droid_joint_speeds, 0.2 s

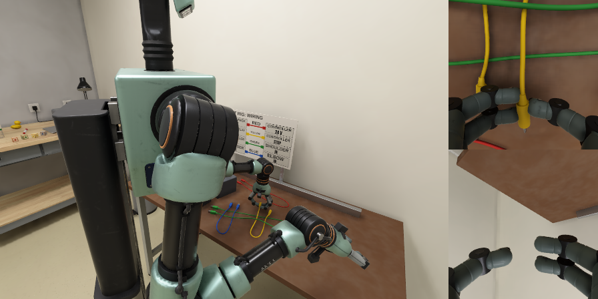R joints -17 6 125 -1 -55 -80, 506 -268 235, 81 -6 -59, 8 100 2, 22, tips 0 -20 129, 12 19 130, -12 19 130. L joints 21 -2 63 -2 -84 -44, 525 223 28, 0 0 -100, -71 70 0, 5, tips 0 12 128, 12 -10 130, -12 -10 130. Torso joints 885. Base. Camera -17 -541 717, 37 85 -38, 92 -39 2

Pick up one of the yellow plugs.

[-0.01, 0.00, 0.01, 0.00, 0.00, 0.00, 0.82, 0.000, 0.000, 0.000, 0.000, 0.000, 0.000, 0.000, 0.000, 0.000, -0.02, 0.00, 0.03, 0.00, -0.01, 0.00, 1.00, 0.000, 0.000, 0.000, 0.000, 0.000, 0.000, 0.000, 0.000, 0.000, 0.000, 0.000, 0.000, 0.00]
